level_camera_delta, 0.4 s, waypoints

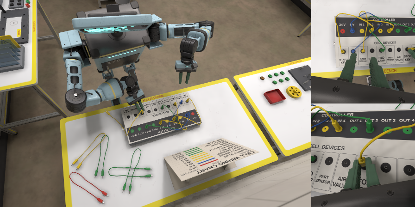R -27 972 458, 42 71 -57, -81 0 -59, 12. L 215 774 556, 3 90 -43, -100 0 -7, 28. Base. Camera 1056, 6 88 46, 100 -7 0

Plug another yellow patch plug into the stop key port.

R500508500500500500488 L500500500 B500500500
